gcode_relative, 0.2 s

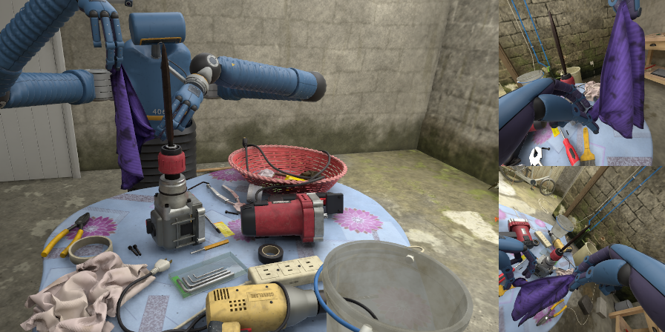R 865 -135 1095, 19 6 -98, 95 25 20, 0, tips 14 33 144, 23 45 143, 6 45 143, -9 36 58. L 856 -37 927, 17 -58 -80, -98 1 -21, 35, tips 15 -17 144, 23 -67 142, 6 -67 142, -9 -32 70. Camera 1753 -86 1203, -88 28 -38, 28 96 4

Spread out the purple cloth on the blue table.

T1 G91 G1 X0.0 Y0.0 Z0.0 A0.0 B0.0 C0.0 S0.5
T2 G91 G1 X-1.5 Y10.8 Z4.3 A0.0 B0.0 C0.0 S36.3
